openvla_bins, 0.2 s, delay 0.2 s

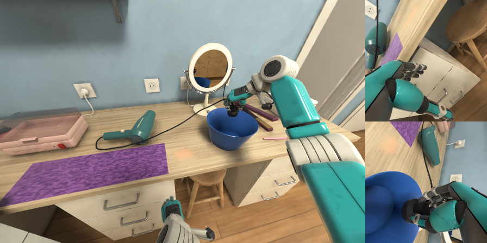R 177 -43 426, 17 57 80, -95 -13 29, 17, tips 9 16 82, 14 42 82, 2 44 83, -8 41 80, -18 39 72. L -17 271 346, 0 80 60, 21 59 -78, 63, tips 10 8 81, 14 -69 82, 3 -70 83, -8 -70 80, -19 -69 68. Head -12 37. Camera 408, 0 -80 -60

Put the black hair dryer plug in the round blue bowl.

131 146 144 126 122 103 10 128 132 126 128 126 127 129 127 127 128 127 127 128 128 128 128 128 128 128 128 128 255 128 128 128 128 128 128 128 128 128 128 128 128 128 128 128 128 128
